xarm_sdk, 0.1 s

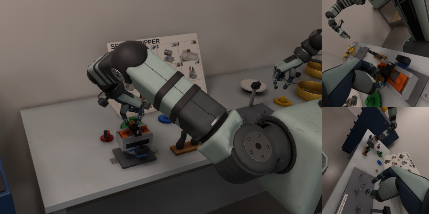R 431 -281 1018, 0 -1 -100, 42 91 -1, 10, tips 12 23 104, 12 56 105, 5 37 62, -8 34 55. L 521 260 940, 0 -1 -100, 25 97 -1, 13, tips 13 -24 104, 21 -51 105, 5 -49 104, -8 -34 49. Base. Camera -291 611 1520, 75 -42 -51, -46 -89 6
right.set_servo_cartesian([430.8, -280.9, 1018.1, -179.6, 0.0, 154.9])
right.set_gripper_position(107)
right.move_thumb(12.4, 23.3, 104.2)
right.move_index(12.4, 55.6, 105.2)
right.move_middle(5.1, 36.6, 61.8)
right.move_ring(-8.5, 33.6, 55.5)
left.set_servo_cartesian([520.8, 260.0, 939.8, -179.3, 0.4, 165.8])
left.set_gripper_position(140)
left.move_thumb(13.4, -24.0, 104.1)
left.move_index(21.1, -50.7, 105.3)
left.move_middle(4.6, -49.0, 104.1)
left.move_ring(-8.0, -33.8, 49.3)
base.move(0.0, 0.0, 0.0)

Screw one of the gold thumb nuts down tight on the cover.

right.set_servo_cartesian([430.6, -281.0, 1018.1, -179.5, 0.0, 154.9])
right.move_thumb(12.5, 23.1, 104.2)
right.move_index(12.2, 55.3, 105.1)
right.move_middle(5.0, 36.7, 62.1)
right.move_ring(-8.5, 33.6, 55.6)
left.set_servo_cartesian([520.0, 260.4, 940.2, -179.3, 0.3, 164.9])
left.set_gripper_position(5)
left.move_thumb(15.0, -44.8, 97.0)
left.move_index(18.0, -38.4, 101.1)
left.move_middle(4.4, -40.4, 100.0)
left.move_ring(-8.1, -33.8, 48.1)
